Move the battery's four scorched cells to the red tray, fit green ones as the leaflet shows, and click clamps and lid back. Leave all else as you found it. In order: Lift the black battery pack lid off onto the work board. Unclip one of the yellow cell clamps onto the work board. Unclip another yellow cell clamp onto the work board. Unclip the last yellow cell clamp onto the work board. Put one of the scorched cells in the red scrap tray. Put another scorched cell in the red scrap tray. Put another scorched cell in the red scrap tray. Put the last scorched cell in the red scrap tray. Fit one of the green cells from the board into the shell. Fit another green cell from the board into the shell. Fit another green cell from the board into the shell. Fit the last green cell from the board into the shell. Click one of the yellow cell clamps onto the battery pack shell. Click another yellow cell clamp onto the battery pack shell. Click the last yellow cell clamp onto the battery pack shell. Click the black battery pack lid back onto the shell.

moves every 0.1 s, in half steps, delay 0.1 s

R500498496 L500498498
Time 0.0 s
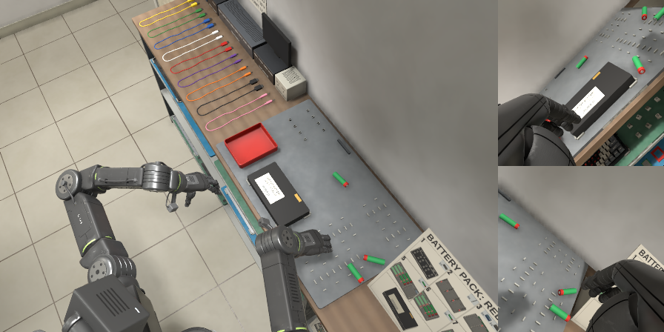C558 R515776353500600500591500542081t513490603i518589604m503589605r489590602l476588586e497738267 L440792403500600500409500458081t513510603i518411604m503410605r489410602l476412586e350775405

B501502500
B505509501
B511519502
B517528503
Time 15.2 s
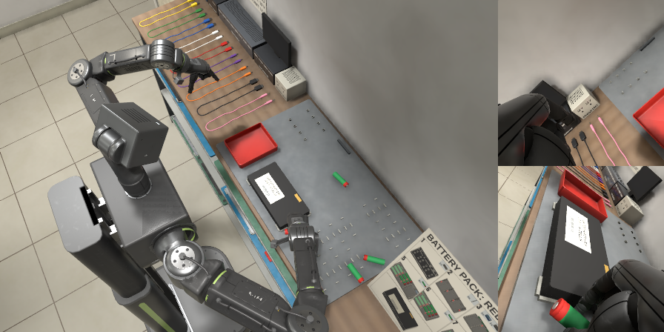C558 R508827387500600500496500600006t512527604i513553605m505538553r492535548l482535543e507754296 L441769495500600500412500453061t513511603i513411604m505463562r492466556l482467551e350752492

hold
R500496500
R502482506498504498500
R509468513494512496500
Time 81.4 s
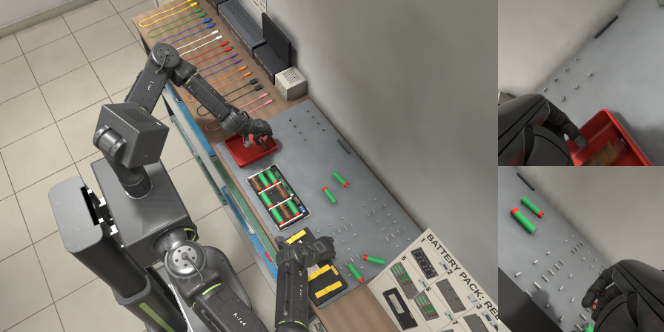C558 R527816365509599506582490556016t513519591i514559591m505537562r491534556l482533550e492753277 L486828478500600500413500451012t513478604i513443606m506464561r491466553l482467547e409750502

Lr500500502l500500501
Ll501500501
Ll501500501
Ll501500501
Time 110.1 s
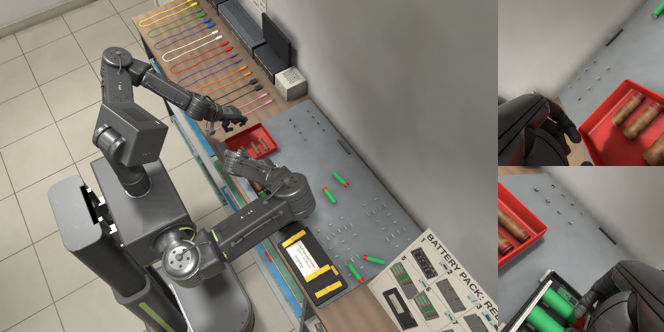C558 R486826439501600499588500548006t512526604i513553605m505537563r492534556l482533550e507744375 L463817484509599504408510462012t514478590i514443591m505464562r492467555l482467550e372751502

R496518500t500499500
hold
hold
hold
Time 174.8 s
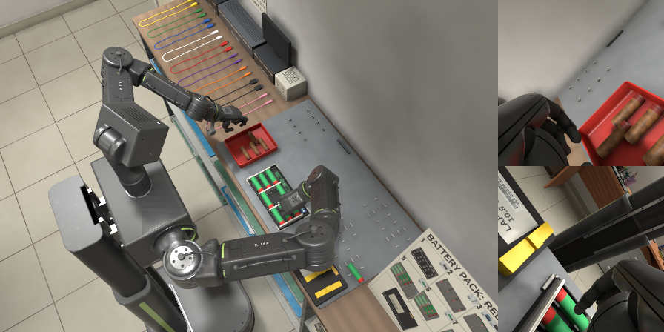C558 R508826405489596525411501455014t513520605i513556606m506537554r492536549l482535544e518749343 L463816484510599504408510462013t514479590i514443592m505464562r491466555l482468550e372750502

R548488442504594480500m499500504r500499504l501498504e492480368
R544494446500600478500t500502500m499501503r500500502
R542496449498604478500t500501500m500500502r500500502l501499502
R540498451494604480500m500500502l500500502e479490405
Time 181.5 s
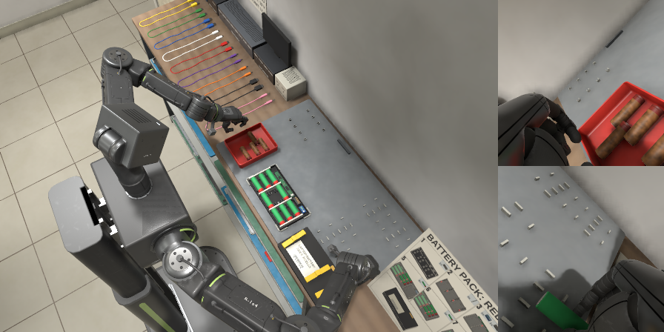C558 R556829353485599491585517550006t513526604i513552605m506538553r491534548l482534543e503749290 L464816483510599504408510462013t514479590i514443592m505464562r491466555l482468550e372751502

hold
hold
hold
R492482507r500501499
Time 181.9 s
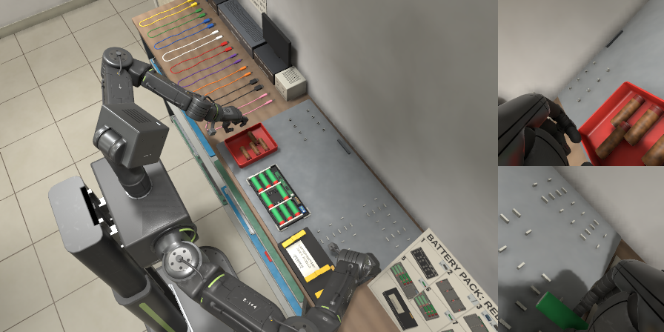C558 R556826353485598491585517550006t513526604i513552605m506538553r492535548l482535543e503749289 L464816483510599504408510462013t514479590i514443592m505464562r491466555l482468550e372751502

R483468517
R461464543504502500500
R437472567506502498500
R413482593508504497500
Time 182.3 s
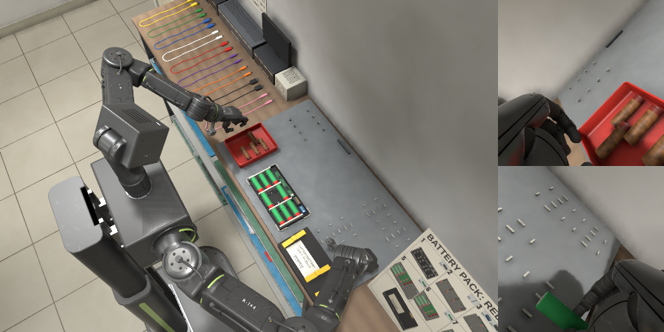C558 R553822357485599492585517549006t513526604i513552605m506538553r492536547l482535543e503748289 L464816483510599504408510462013t514479590i514443592m505464562r491466555l482468550e372751502

R398492610510504497500e527500540
R391496621512504495500e536502557
R387500623512504495500e544506573
R387500623512504495500e545510585
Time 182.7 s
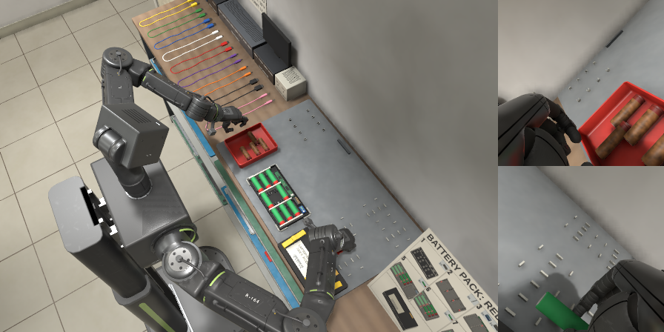C558 R538821374487599497587513548006t513526604i513552605m506538553r492536547l482535543e506748294 L464816483510599504408510462013t514479590i514443592m505464562r491466555l482468550e372751502

R387500623512504497500e548512599
R387500623512502497500
R387498623512502497500
R387498623512502497500
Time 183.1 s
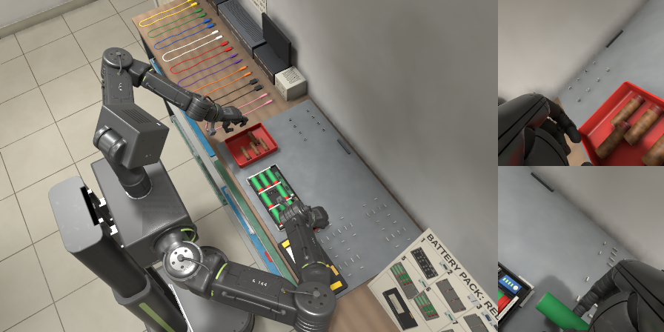C558 R521821394490599502588508547006t513526604i513552605m506538553r492536547l482535543e513750308 L464816483510599504408510462013t514479590i514443592m505464562r491466555l482468550e372751502

R387496621514504497500e523516649
R393498616512504497500e514488661
R402500606512502495500e500464664
R422512582e493468639
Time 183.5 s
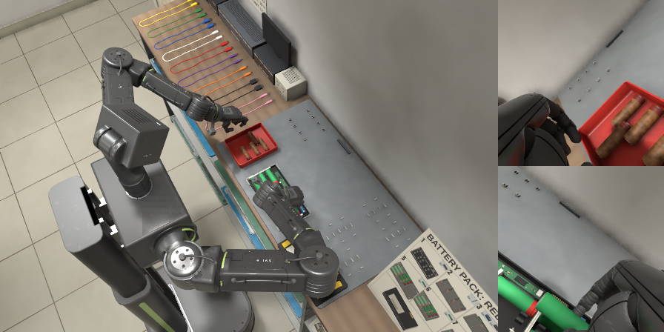C558 R504821413492599508589504546006t513526604i513552605m506538553r492536547l482535543e518752330 L464816484510599504408510462013t514479590i514443592m505464562r491466555l482468550e372751502

R444522556506502498500e490488603
R466528529e490508559
R483528511e494516531
R494524502502500500500e497512514
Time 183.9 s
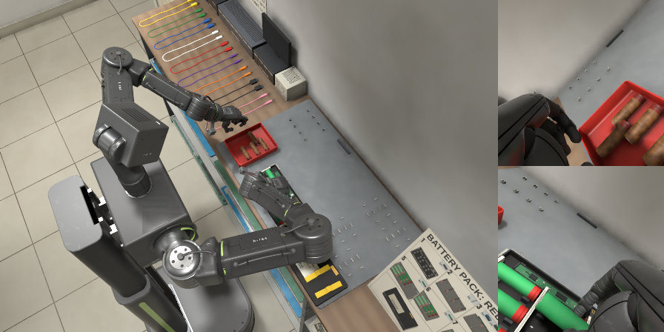C558 R496825423493599511589501545006t513526604i513552605m506538553r492536547l482535543e517749349 L463817484510599504408510462013t514479590i514443592m505464562r491466555l482468550e372751502

R496518500e497512510
R498510498
hold
hold
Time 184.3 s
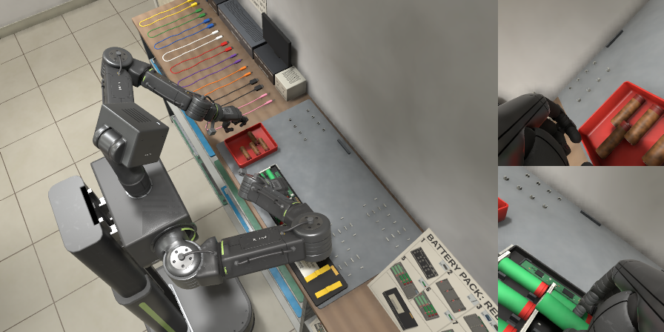C558 R495828423493599512589501545006t513526604i513552605m506538553r492536547l482535543e516751351 L463816484510599504408510462013t514479590i514443592m505464562r491466555l482468550e372751502

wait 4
R502500496
hold
hold
R500498498
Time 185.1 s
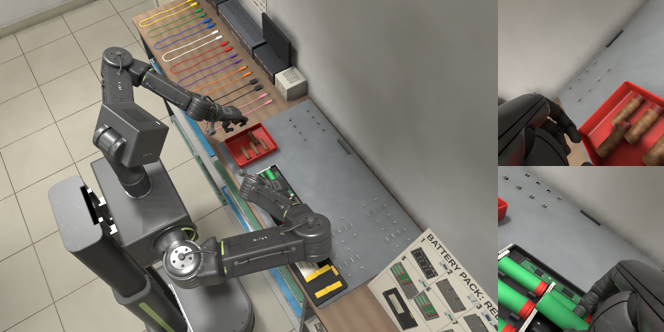C558 R495828423493599512589501545006t513526604i513552605m506538553r492536547l482535543e516751350 L463816484510599504408510462013t514479590i514443592m505464562r491466555l482468550e372751502

hold
hold
R500504498502500500500
R500512498
R502516496504500502500
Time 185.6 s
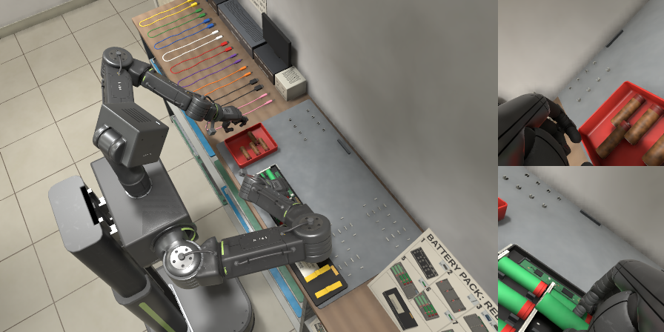C558 R496828423493599512589501545006t513526604i513552605m506538553r492536547l482535543e516752350 L463816484510599504408510462013t514479590i514443592m505464562r491466555l482468550e372751502

R502516496
R501510492
R501506492
R503502488
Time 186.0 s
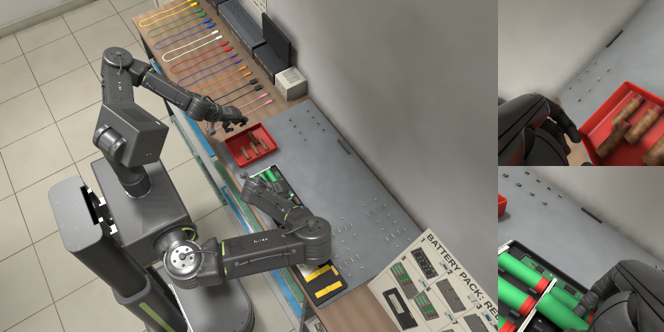C558 R496830423493599514589501545006t513526604i513552605m506538553r492536547l482535543e516754349 L463816484510599504408510462013t514479590i514443592m505464562r491466555l482468550e372751502

R503502488498500498500
R503502492494500496500
R500504496487500493500
R498506500483500491500e491488541
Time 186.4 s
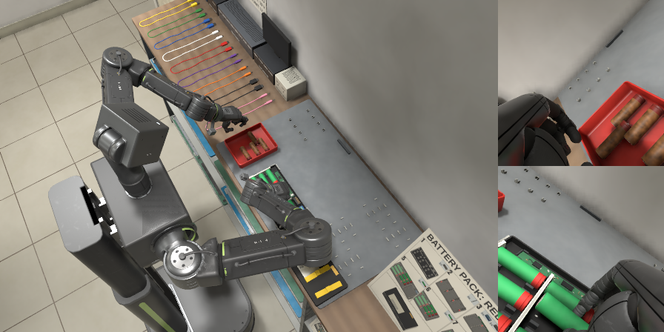C558 R496831421493599512589500545006t513526604i513552605m506538553r492536547l482535543e517754348 L463816484510599504408510462013t514479590i514443592m505464562r491466555l482468550e372751502

R496508502483500489500e490480549
R496508502483500491500e486478553
R496510504487500493500e486480549
R496510502492500495500
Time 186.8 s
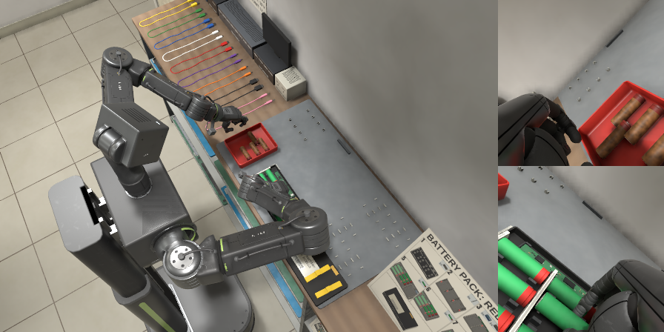C558 R496833422498600503589500545006t513526604i513552605m506538553r492536547l482535543e515752355 L463817484510599504408510462013t514479590i514443592m505464562r491466555l482468550e372751502

R498512500
R500510498
R500510498
hold
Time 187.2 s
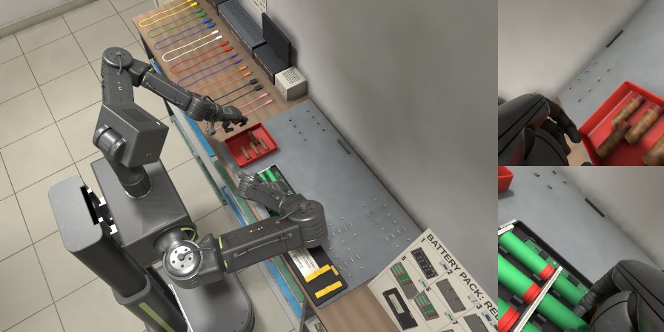C558 R496834422500600500589500545006t512526604i513552605m506538553r492536547l482535543e514751359 L463816484510599504408510462013t514479590i514443592m505464562r491466555l482468550e372751502

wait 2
Rt501509498i501492498
Rt500503499i500497499
Rt500499500i500501500
Rt500499500i500501500
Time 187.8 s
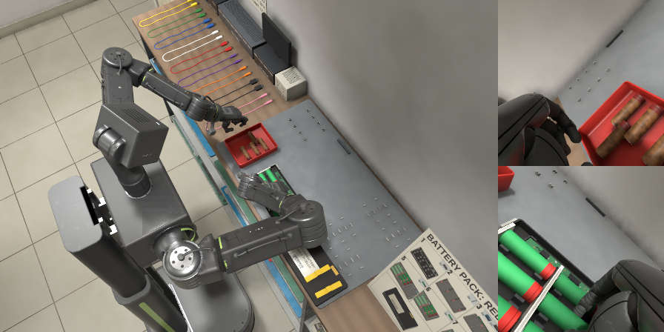C558 R496835422500600500589500545007t512526604i513552606m506538553r492536547l482535543e514751359 L463816484510599504408510462013t514479590i514443592m505464562r491466555l482468550e372751502

Rt500498500i500502500
Ri500502500
hold
Ri499503500
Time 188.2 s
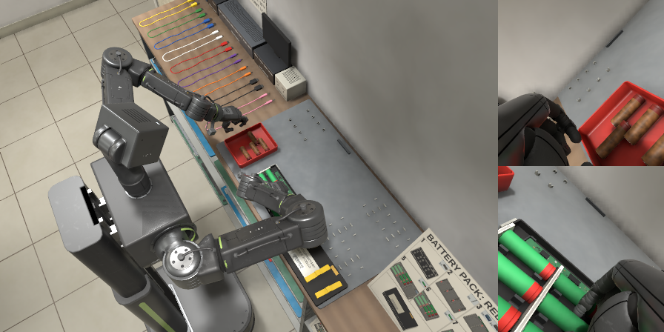C558 R496835422500600500589500545008t512524604i513552605m506538553r492536547l482535543e514751359 L463816484510599504408510462013t514479590i514443592m505464562r491466555l482468550e372751502

hold
Ri499504501
R500498498
R500486498t501498500
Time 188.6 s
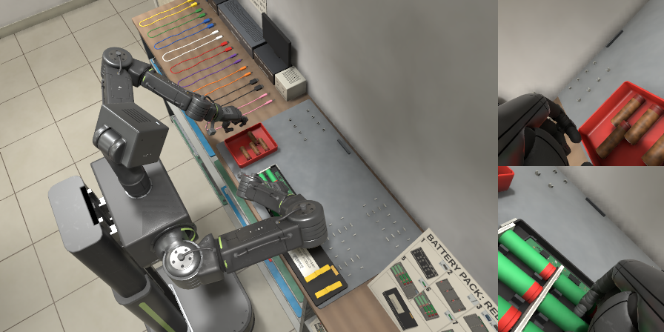C558 R496835422500600500589500545008t512524604i513553605m506538553r492536547l482535543e514751359 L463816484510599504408510462013t514479590i514443592m505464562r491466555l482468550e372751502

R500472498i500505500e498466504
R500456498t501497500e496444506
R500448498t500500501e496436504
R498448498t500501500i500501500m500499503r500500501l500500501e496448500
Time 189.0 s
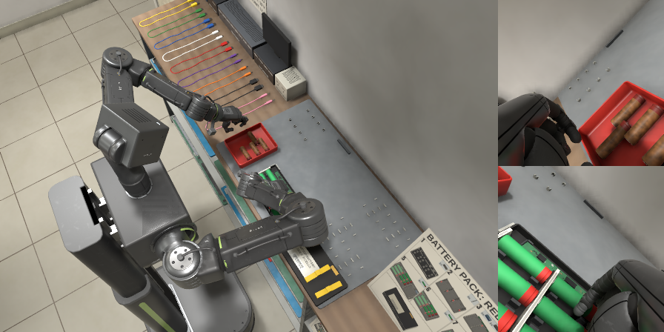C558 R496832422500600500589500545012t513522604i513556605m506538553r492536547l482535543e514747360 L464816484510599504408510462013t514479590i514443592m505464562r491466555l482468550e372751502

R498454498i500498500m500499506r500499503l500499502e498460496
R500470498m500499506r500497504l500498505
Rm500500505r500499505
Rm500500504
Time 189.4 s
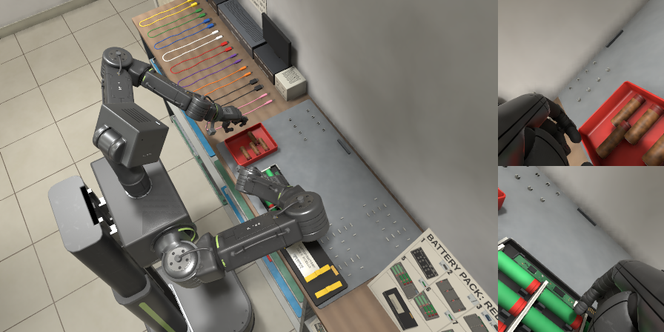C558 R496825422500600500589500545011t513523604i513556605m506536558r492534549l482534545e513740359 L463816484510599504408510462013t514479590i514443592m505464562r491466555l482468550e372751502

Rm500500502r500500503
R498498496m500500502l501500501
Rr500500502l501500501
hold
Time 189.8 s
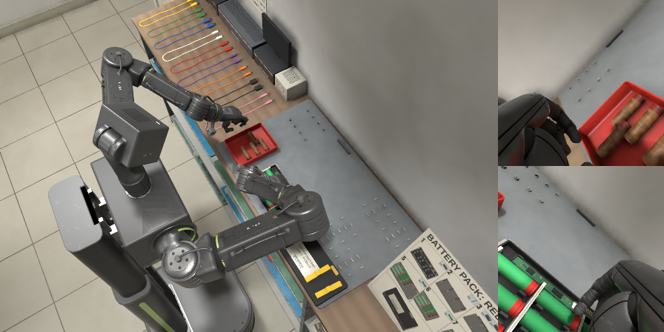C558 R496824422500600500589500545010t513523604i513556605m506536562r492534554l482533548e513740359 L463816484510599504408510462013t514479590i514443592m505464562r491466555l482468550e372751502

Rt499496501i499505501l500500501
Rt499486502i499516502
Rt500475501i500526500
Rt501471498i501527497r500500501l500500501
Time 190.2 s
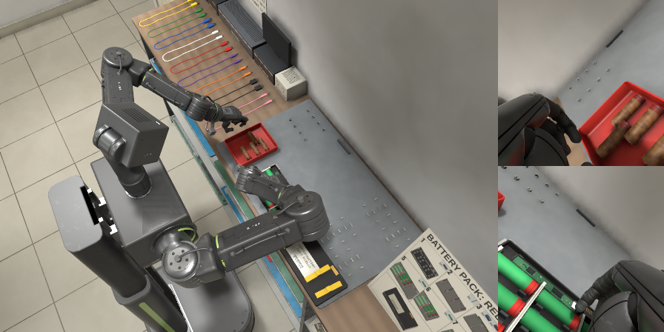C558 R496824422500600500589500545022t512516606i512565607m506536562r492534555l482533549e513740359 L463816484510599504408510462013t514479590i514443592m505464562r491466555l482468550e372751502

Rt501478497i501519497
hold
R500498498
hold
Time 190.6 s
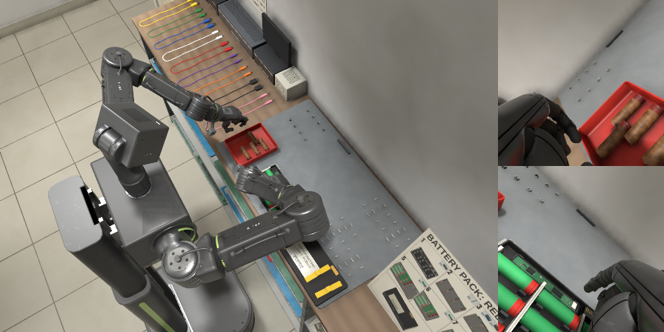C558 R496824422500600500589500545060t513490603i513589604m506536562r492534556l482533550e513740359 L463816484510599504408510462013t514479590i514443592m505464562r491466555l482468550e372751502

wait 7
R501494490498490502500t500507501i500493501
R506490479494478504500t500510499i500488497
R511488465488460505500t500514494i500484490
R514490453483442507500t500514487i500487487
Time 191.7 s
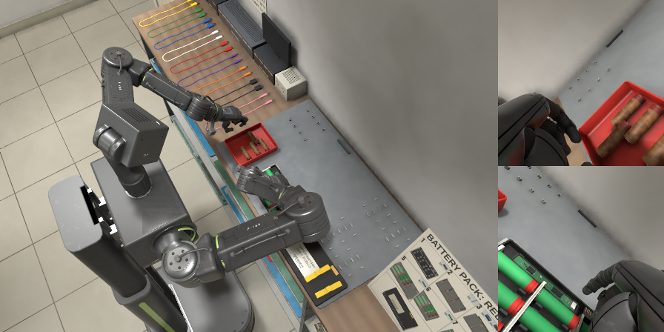C558 R496823421499600499587501549051t513495604i513582605m506536562r492534556l482533550e514739358 L463817484510599504408510462013t514479590i514443592m505464562r491466555l482468550e372751502

R518492440479426508500t500511488i500490490e515474407
R521494430476412506500t500510492i501490496e515492385
R524494424480404504500t500509497i501490499e514512365
R526494418486400501500i501495500e505522357
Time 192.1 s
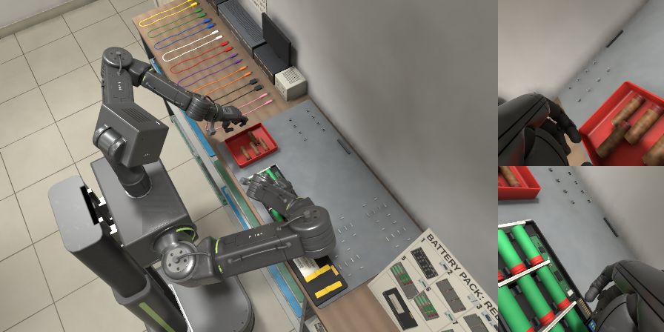C558 R499822413498599488565511575028t513511592i513566592m506536562r492534556l482533550e516735345 L463816484510599504408510462013t514479590i514443592m505464562r491466555l482468550e372751502

R524494414496398500500i500496500e495528350
R521496412504398502500e484526347
R522496416512404505500e473530360
R524496422519410509500t500501500e468522376
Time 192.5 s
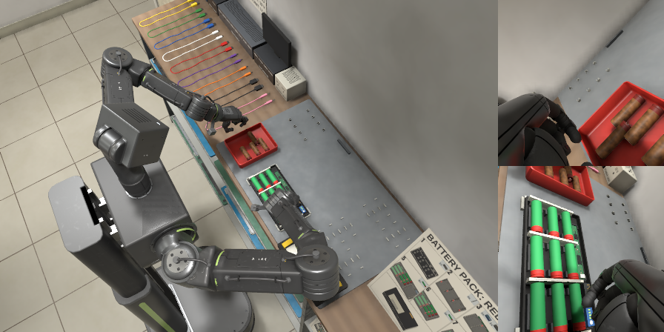C558 R503821400505598483517516597018t513517591i514559592m506536562r492534556l482533550e516738322 L464816484510599504408510462013t514479590i514443592m505464562r491466555l482468550e372751502

R525496430523418512500t500502500e466536392
R525496434523422514500t500500499e467546410
R522500444521432516500t501501500
R517508455517444515500
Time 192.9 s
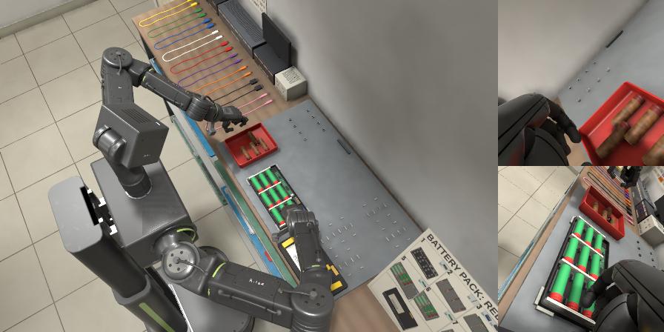C558 R507821389505600495471506596016t513519591i514559592m506536562r492534556l482533550e511743303 L463816484510599504408511462013t514479590i514443592m505464562r491466555l482468550e372751502

R510514469513460513500
R505522482t500501500
R501522492
R500520496
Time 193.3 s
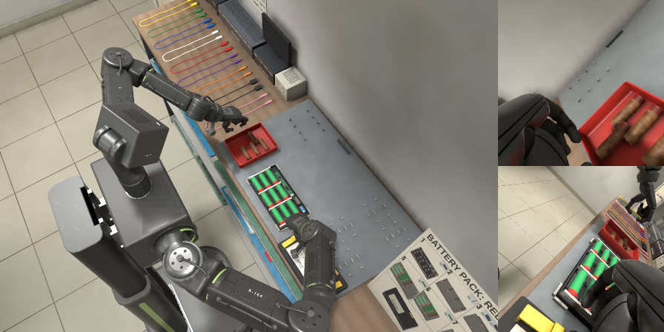C558 R509823383498600504448496585016t514519591i514559592m506536562r492534556l482533550e508750298 L464816483510599504408510462013t514479590i514443592m505464562r491466555l482468550e372751502

R498514498
hold
hold
hold
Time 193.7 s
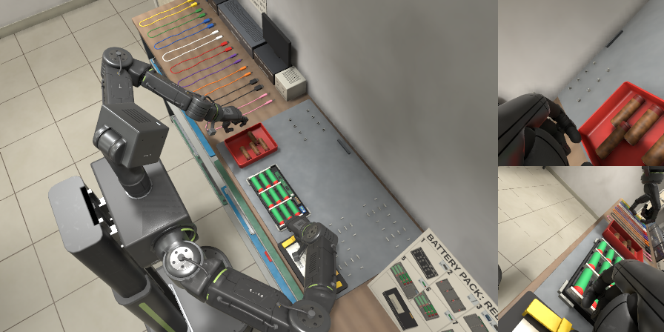C558 R509826383498600504447495585015t514520591i514559592m506536562r492534556l482533550e509751298 L464816483510599504408510462013t514479590i514443592m505464562r491466555l482468550e372751502

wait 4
R498500500
hold
hold
hold
R498512500
R500526500500498498500
R500536502
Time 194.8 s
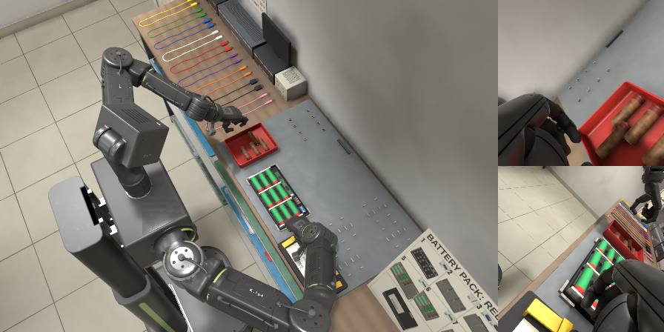C558 R509826383498600504447495585015t514520591i514559592m506536562r492534556l482533550e509751298 L464816483510599504408510462013t514479590i514443592m505464562r491466555l482468550e372751502

R502538502
R500528500
hold
hold
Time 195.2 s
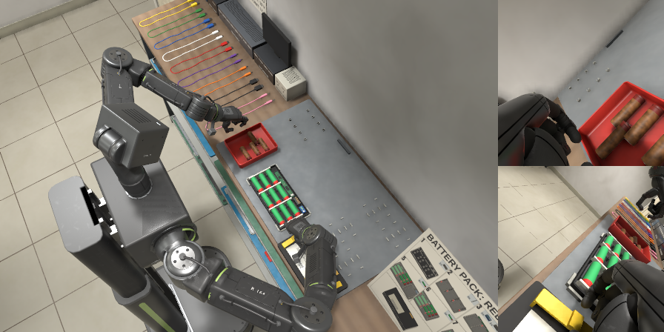C558 R509832383498600504446496584015t514520591i514559592m506536562r492534556l482533550e510754300 L464816484510599504408510462013t514479590i514443592m505464562r491466555l482468550e372751502

hold
hold
Rt501505500i501495500
hold
Rt500504500i501494500
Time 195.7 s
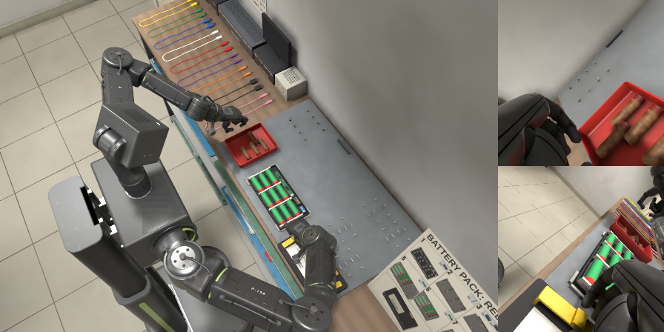C558 R509833383498600504446496584014t514521591i514558592m506536562r492534556l482533550e510754301 L464816483510599504408510462013t514479590i514443592m505464562r491466555l482468550e372751502

Rt500502500i501494500
Ri501495500
Rt500502500i501494500
Rt500500499i500498498
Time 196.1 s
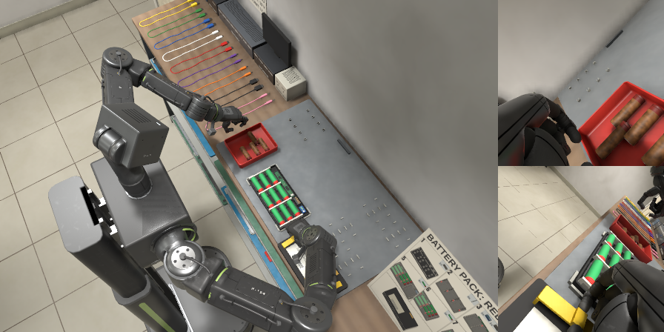C558 R509833383498600504446496584007t515525591i515551592m506536562r492534556l482533550e510754301 L464816483510599504408510462013t514479590i514443592m505464562r491466555l482468550e372751502

Rt500505497i500494496m500500498r500500498l500501498
Rt501510494i502491493m500500497l501500498
Rt501511495i502491495r500500497
R498498500t501512495i502489495m500500497l501500498
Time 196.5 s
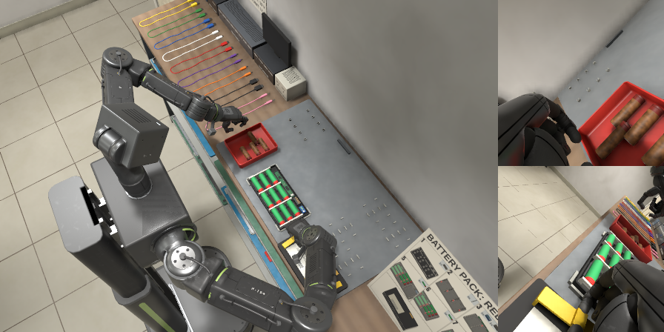C558 R509833383498600504446496584005t515525590i515549591m506536561r492534554l482533549e510754301 L464816483510599504408510462013t514479590i514443592m505464562r491466555l482468550e372751502

R498492500t501511496m500500497r500500498
R498482498r500500498l500500498e502486504
R498470498m500500497r500500498l500500498e500480498
R498462498e497478492
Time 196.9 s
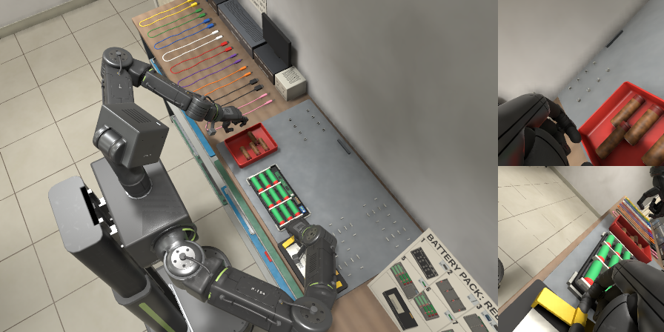C558 R509832383498600504446496584004t514526590i516549592m506537557r492534552l483533547e510754301 L464816483510599504408510462013t514479590i514443592m505464562r491466555l482468550e372751502

R498460498498500500500t502511495i502489494m500500497r500500498l500500498
R498468498
R498480498
Rm500501499r500501498l500501499
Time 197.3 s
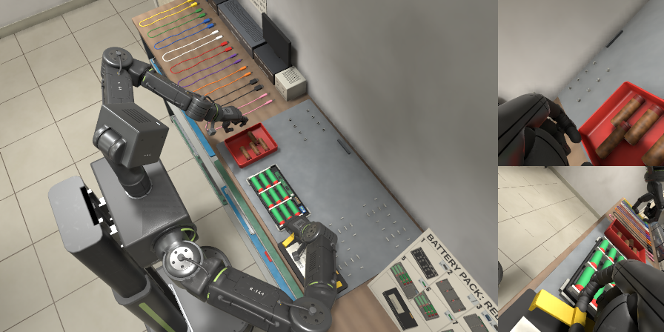C558 R509826383498600503446496584004t514526590i519549592m506537554r492534550l482533544e509751299 L463816483510599504408510462013t514479590i514443592m505464562r491466555l482468550e372751502

hold
hold
hold
R490498523502504500500t504510496i497489493r499501499l500501499
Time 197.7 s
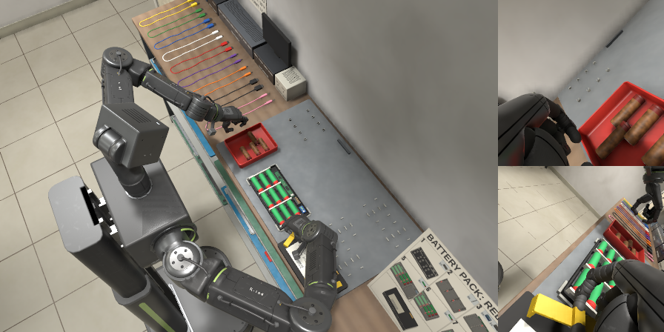C558 R509825383498600503446497584004t513527590i520548592m506537553r492535548l482534543e509750299 L464816483510599504408510462013t514479590i514443592m505464562r491466555l482468550e372751502

R480498550502510502500
R466498585504516502500
R454500612504522502500e536482598
R444500635504526502500
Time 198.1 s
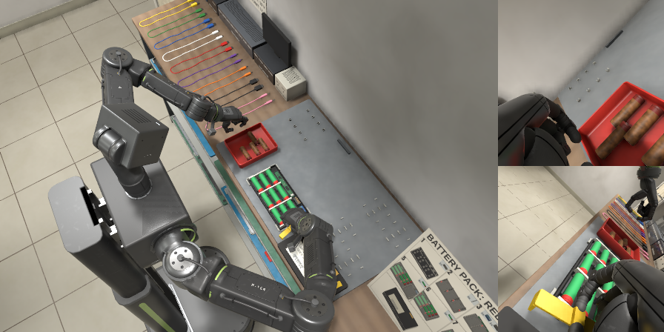C558 R506825391498600504451496587004t515526590i519549592m506537553r491536547l482535543e511750304 L464816483510599504408510462013t514479590i514443592m505464562r491466555l482468550e372751502

R437498647506530502500e535466646
R434496655506532502500e526484650
R432494658508532501500e515514643
R431496652508530501500t504511495e504536632 Le502500500
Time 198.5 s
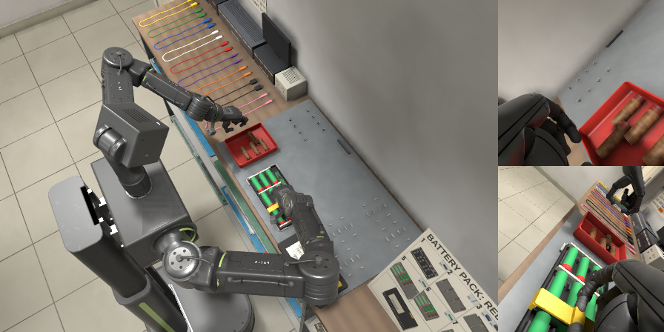C558 R498826414498600505465494593004t515526590i519549592m506537553r491536547l482535543e517746324 L464816484510599504408510462013t514479590i514443592m505464562r491466555l482468550e372751502

R439496641508528501500
R453504614508524501500
R466512585506518500500
R480520550506512500500
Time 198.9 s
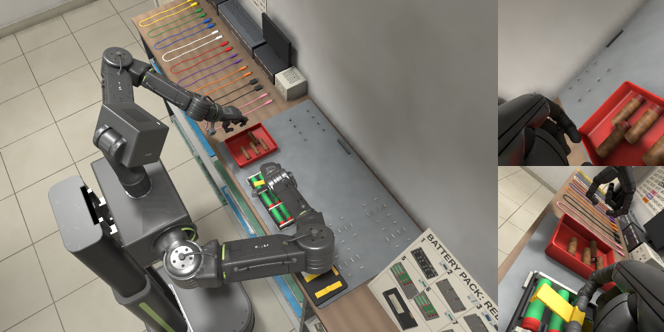C558 R489826435498600508478492597005t518526590i519549592m506537553r491536547l482535543e517752343 L463817484510599504408510462013t514479590i514443592m505464562r491466555l482468550e372751502

R490524523
R496522506
R498518500
R500510498
